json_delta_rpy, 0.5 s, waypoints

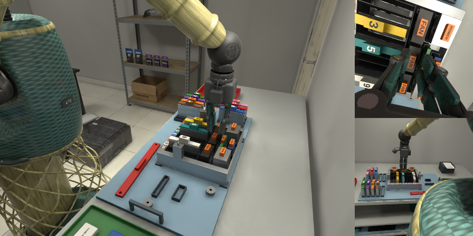R 756 -20 1009, 1 1 -100, 98 -19 0, 24. Base. Camera 784 -605 1372, -22 83 -51, 97 25 -1

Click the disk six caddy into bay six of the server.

{"arm": {"position": {"x": 50.4, "y": 53.5, "z": 1.0}, "rotation": {"roll": -0.1, "pitch": 0.2, "yaw": 0.0}}}
